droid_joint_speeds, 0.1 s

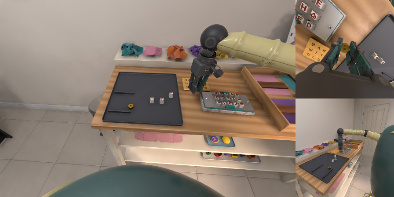R joints 100 33 91 112 100 93 -139, 643 -8 934, 0 1 -100, -62 78 0, 21. Torso joints 505. Camera 124 30 1353, 63 26 -73, 37 -93 0

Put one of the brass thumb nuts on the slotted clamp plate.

[0.04, 0.28, -0.06, 0.03, 0.03, 0.03, -0.54, 0.91, -0.038]
